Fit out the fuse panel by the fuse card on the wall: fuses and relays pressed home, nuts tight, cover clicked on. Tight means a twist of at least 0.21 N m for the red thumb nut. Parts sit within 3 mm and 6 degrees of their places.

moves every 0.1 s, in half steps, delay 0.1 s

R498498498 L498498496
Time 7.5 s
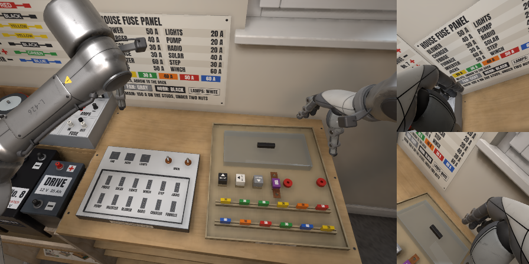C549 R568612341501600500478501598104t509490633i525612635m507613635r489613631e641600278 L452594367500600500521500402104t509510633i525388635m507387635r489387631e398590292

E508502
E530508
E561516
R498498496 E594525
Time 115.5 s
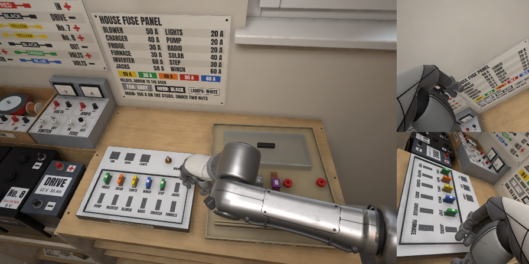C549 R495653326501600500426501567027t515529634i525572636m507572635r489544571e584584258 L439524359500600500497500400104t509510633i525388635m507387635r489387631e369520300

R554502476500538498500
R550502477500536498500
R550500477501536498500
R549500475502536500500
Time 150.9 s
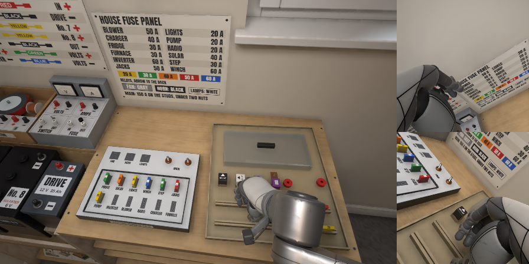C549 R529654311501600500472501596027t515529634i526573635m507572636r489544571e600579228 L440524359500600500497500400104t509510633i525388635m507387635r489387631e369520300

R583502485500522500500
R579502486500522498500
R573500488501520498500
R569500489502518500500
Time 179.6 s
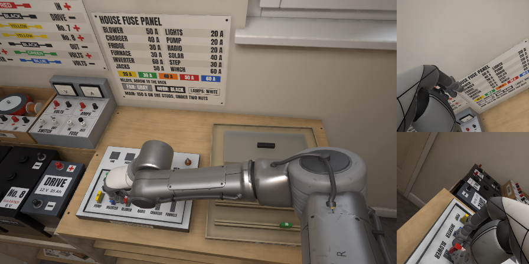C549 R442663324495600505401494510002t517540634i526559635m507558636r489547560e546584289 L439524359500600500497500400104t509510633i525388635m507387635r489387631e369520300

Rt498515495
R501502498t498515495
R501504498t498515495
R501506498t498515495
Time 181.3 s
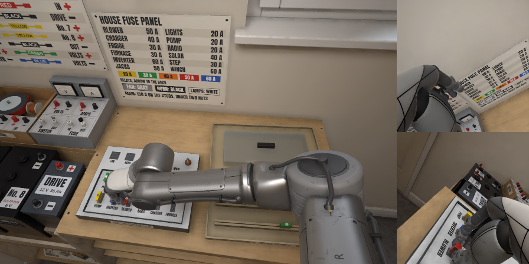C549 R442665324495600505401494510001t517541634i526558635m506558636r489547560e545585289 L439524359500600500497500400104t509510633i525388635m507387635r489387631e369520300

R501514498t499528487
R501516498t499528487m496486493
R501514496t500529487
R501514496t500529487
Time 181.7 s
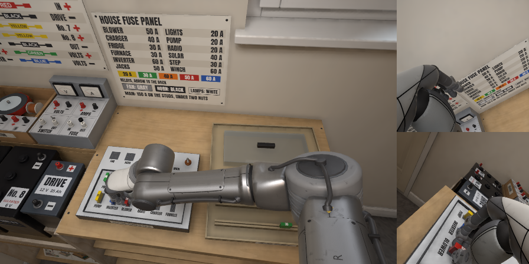C549 R441666324495600505401494510001t517541634i526558635m509558636r489547560e545586289 L439524359500600500497500400104t509510633i525388635m507387635r489387631e369520300

R501516498t500528487m500484491
Rt499529487
Rt499528487
Rt499529487m496487493
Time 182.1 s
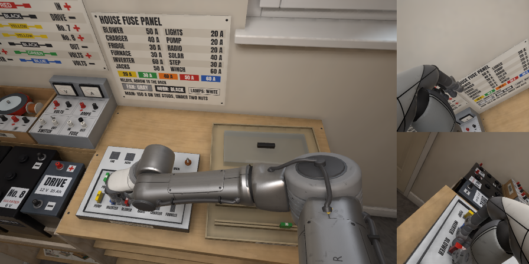C549 R441666324494600505401494510001t517541633i526558635m509558635r489547560e545586288 L439524359500600500497500400104t509510633i525388635m507387635r489387631e369520300

R503516495t503529487m495485492
Rt503529487
R501512498t503526489i497488495m500486492
R501508498t502523491i497489496m503488494
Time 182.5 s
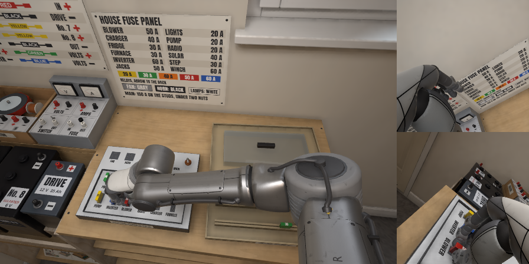C549 R441666324494600505401494510001t517541633i526558635m503558636r489547560e545586288 L439524359500600500497500400104t509510633i525388635m507387635r489387631e369520300

R501504496t502521492i498490496
R501498496t502520493i498490496m498488494
R501496496t502519493i498491496m499488494
R501494496t502518494m499489494
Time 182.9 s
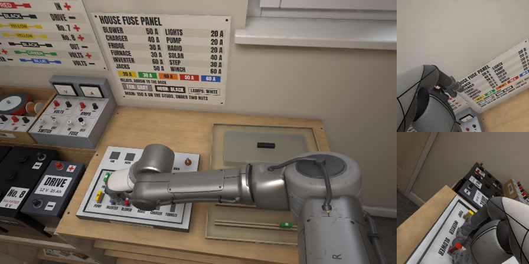C549 R442666324495600505401494510002t517540634i526559635m507558636r489547560e545586289 L439524359500600500497500400104t509510633i525388635m507387635r489387631e369520300

Rt503517494i498491497
Rt503517494
Ri498491497
Ri498492497
hold
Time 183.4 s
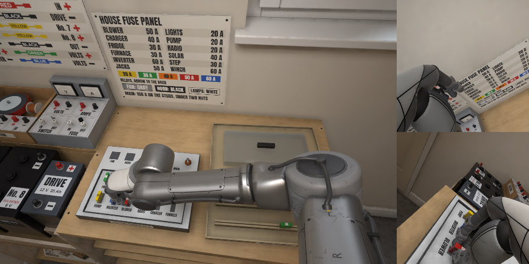C549 R442666324495600505401494510003t517540634i526559635m507559636r489547560e545586288 L439524359500600500497500400104t509510633i525388635m507387635r489387631e369520300

Rt502509497i499496498m499494497
Rt500499500i501500500m500499500
Ri500501500m500501500
hold
R501492496t500500499i499501500m500501500
R499486496t500499500i500501500
R499480496t499495500i500505500m500505499
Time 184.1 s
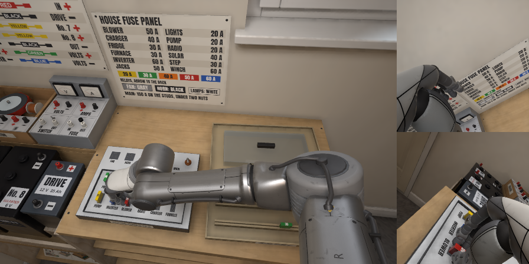C549 R442665324495600505401494510007t516538634i526562636m507561637r489547560e545585288 L439524359500600500497500400104t509510633i525388635m507387635r489387631e369520300

R501472496t499492500i500508499m500511498r500498505
R501466498i500507500m500508499r500497507
R500464498t500497500r500497507
R500474498t500501500i500501500m500499500r500499506
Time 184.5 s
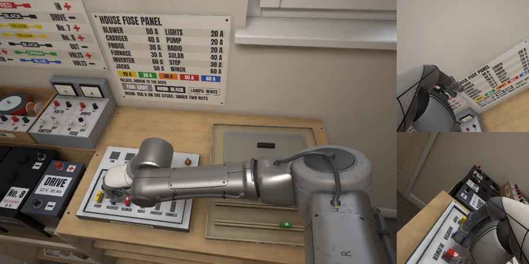C549 R442659324495600505401494510022t515531634i526569636m507570636r489544566e547582289 L439524359500600500497500400104t509510633i525388635m507387635r489387631e369520300

R500486498r500500504
Rr500500503
hold
hold
R507496496500504498500t500499500m500501500
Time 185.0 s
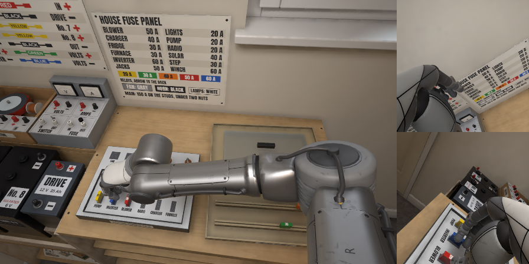C549 R442657324495600505401494510021t516532634i526569635m507569635r489543571e547580290 L439524359500600500497500400104t509510633i525388635m507387635r489387631e369520300

R516490496497510497500t500498500i500502500m500503500
R532484494494520493500t499497500i500503500m500504500
R547480490494528491500
R559484487494530493500
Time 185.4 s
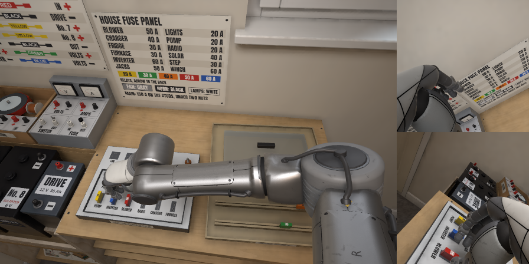C549 R445655324498600503402497518024t515530634i526571635m507571635r489543571e550580288 L439524359500600500497500400104t509510633i525388635m507387635r489387631e369520300

R569494487497530497500
R577500487500532498500
R583502485500532500500e565514448
R587500486500532500500
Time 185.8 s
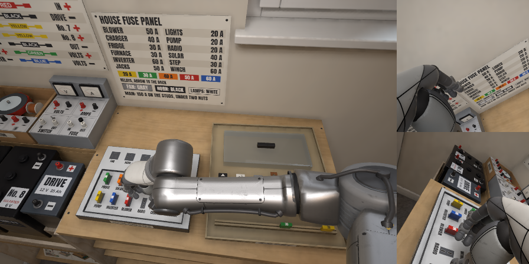C549 R459653321501600500408501540027t515529634i526572635m507573635r489543571e563584279 L439524359500600500497500400104t509510633i525388635m507387635r489387631e369520300

R592500487500532498500
R597500484500532498500
R600500481500532500500
R604500478500532500500
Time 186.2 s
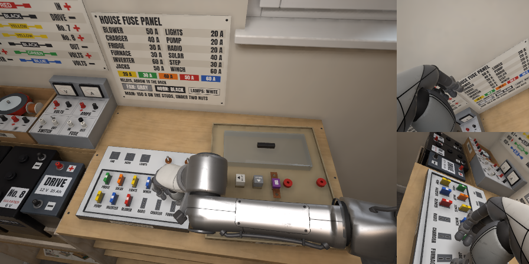C549 R479653319501600500420501560027t515529634i526572635m507573635r489543571e577585266 L439524359500600500497500400104t509510633i525388635m507387635r489387631e369520300

R608500479500532498500
R611502482500532498500
R610502485500530498500e550470428
R610500485500530500500
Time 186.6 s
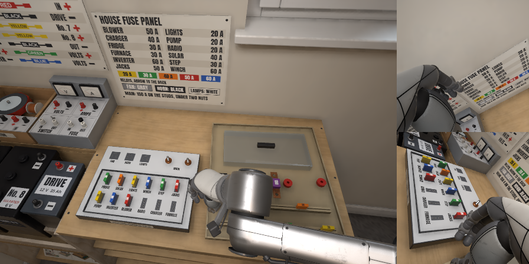C549 R502653315501600500437501578027t515529634i526572635m507573635r489543571e591582248 L440524359500600500497500400104t509510633i525388635m507387635r489387631e369520300

R608500487502530500500
R607500483501530498500
R606500479500530498500
R605500482500528500500e525458444
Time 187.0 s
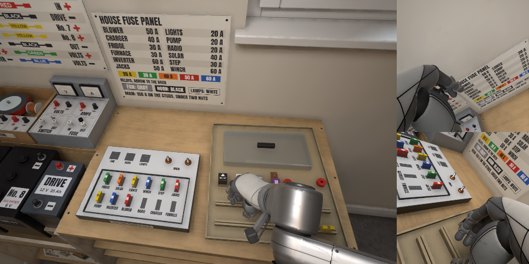C549 R526654312501600500456501590027t515529634i526572635m507573635r489543571e600575232 L440524359500600500497500400104t509510633i525388635m507387635r489387631e369520300

R603500484500528500500
R597502484500526498500
R593502483500524498500
R587502484502524500500
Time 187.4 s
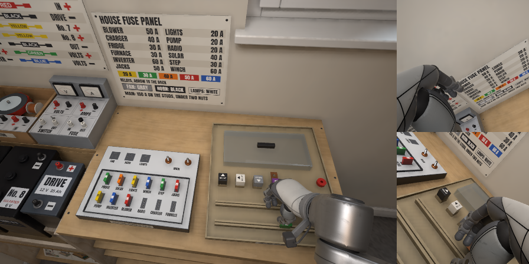C549 R548654309501600499475501597027t515529634i526572635m507573635r489543571e604566220 L440524359500600500497500400104t509510633i525388635m507387635r489387631e369520300

R585500485502524500500
R577502485500522498500
R569502487500520498500
R561504489500518500500
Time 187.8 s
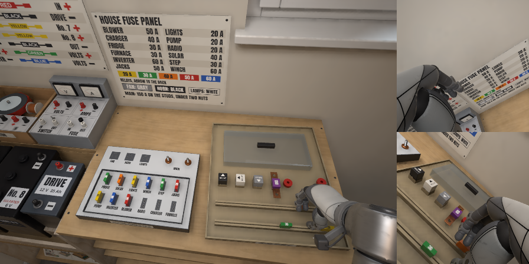C549 R566655306501600499492501600027t515529634i526572635m507573635r489543571e606561212 L440524359500600500497500400104t509510633i525388635m507387635r489387631e369520300

R553510491500516500500
R549526490500516498500
R541540492501514498500e497530497
R527544493502508500500
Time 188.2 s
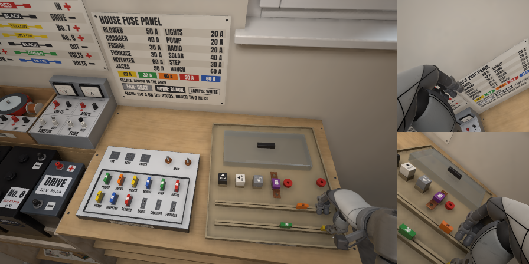C549 R579658304500600499504501600027t515529634i526572635m507573635r489543571e606560209 L439524359500600500497500400104t509510633i525388635m507387635r489387631e369520300

R513538495500504500500
R503530495
R498522499
R498514499
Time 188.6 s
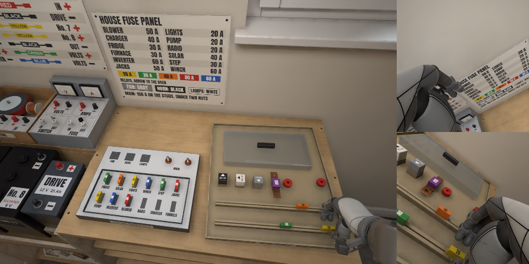C549 R583666304500600499508501600027t515529634i526572635m507573635r489543571e606566208 L440524359500600500497500400104t509510633i525388635m507387635r489387631e369520300

R498508499
hold
hold
hold
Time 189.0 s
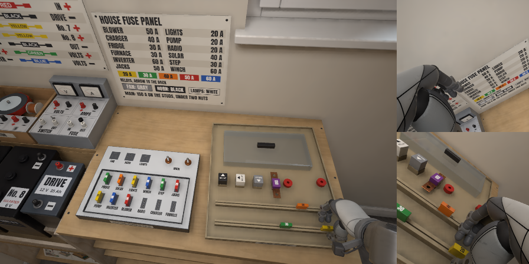C549 R583669304500600499508501600027t515529634i526572635m507573635r489543571e605569208 L439524359500600500497500400104t509510633i525388635m507387635r489387631e369520300

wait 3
R497498497
hold
hold
R498496499
Rt500502500i500498500m500498500
R498496499502500500500t500501500i499500500m500499500
Rt500505499i499498499m500497499r500500499
Rt500501500i500499500m500498500r500500501
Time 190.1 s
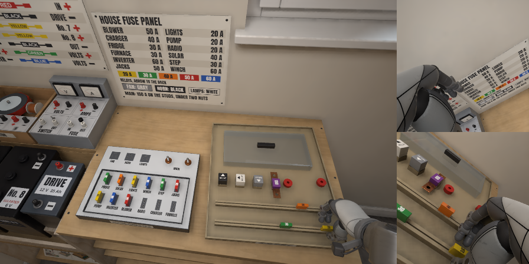C549 R583669304501600499508501600025t515530634i525571635m507571635r489543571e605569208 L439524359500600500497500400104t509510633i525388635m507387635r489387631e369520300

Rt500503500i500496500m500495500r500500501
Rt500502501r500500501
Rt500503500i500496500m500495500
Rt501503500i500496500m500495500
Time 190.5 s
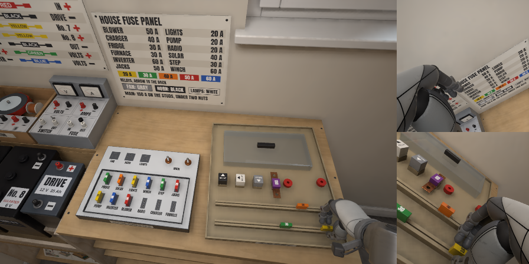C549 R583669304501600500508500600017t516533634i525568635m507567635r489543572e605569208 L440524359500600500497500400104t509510633i525388635m507387635r489387631e369520300

Rt501504500i500496500m500495500
Ri500496500m500495500
Rt501504500i500496500m500495500
Rt501504500i500496500m500495500
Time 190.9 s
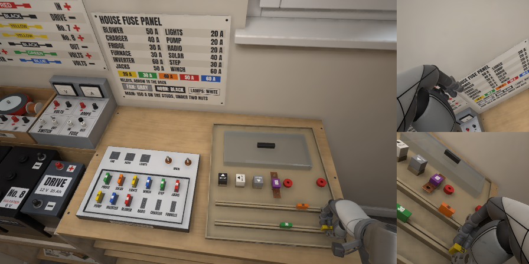C549 R583669304501600500508500600008t516537634i525563635m507561635r489543572e605569208 L440524359500600500497500400104t509510633i525388635m507387635r489387631e369520300

Rt500502500i500495500m500497500
Rt500499500i500495500m500500499
Rt500503500i500499500m499497499
Rt501510498i499498499m499495498r500500498
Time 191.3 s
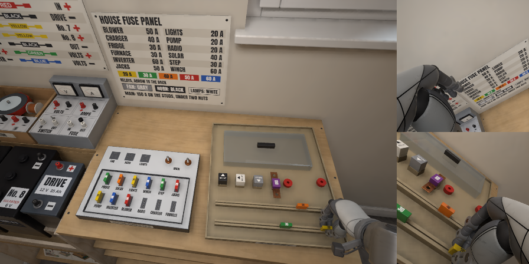C549 R583669304501600500508500600006t516537635i526558636m507559636r489543572e605569208 L439524359500600500497500400104t509510633i525388635m507387635r489387631e369520300

Rt502516495i499496498m499492497r500500497
Rt502518494i498494497m499491496r500500497
Rt502516494i499493497r500500497
Rt501516494i498492497m499490495r500500497
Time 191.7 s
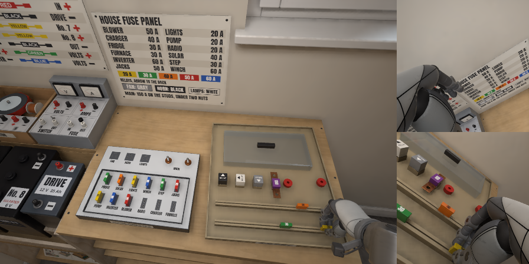C549 R583669304501600500508500600003t517540634i525559635m506558636r489543569e605569208 L440524359500600500497500400104t509510633i525388635m507387635r489387631e369520300

Rt501516494r500500497
R497494497t501516494r500500497
R497486497t501517494i499492497r500500497
R497474497t501517494m500490496r500501497
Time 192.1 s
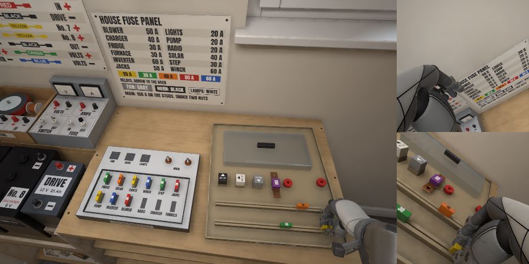C549 R582668304501600500508500600002t517540634i525559635m506558636r489543565e605569208 L440524359500600500497500400104t509510633i525388635m507387635r489387631e369520300

R495460497500498498500t501516494r500501497
R487448497500496498500t501517494
R465436501500486500500t501517494r500501498
R444434506500476500500t501517494
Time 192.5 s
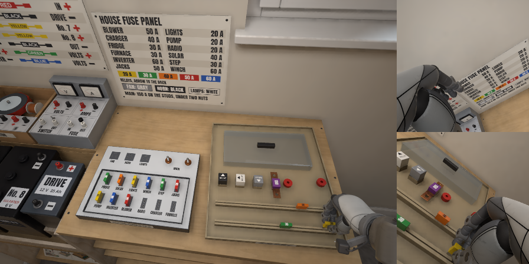C549 R581660304501600500506500600002t517540634i526559635m507557636r489544562e606563208 L440524359500600500497500400104t509510633i525388635m507387635r489387631e369520300

R432456509500472498500t501517494r500502499
R426482510498472500500t501517494
R424496511498472500500t501517494
R420498510500472500500t501517494
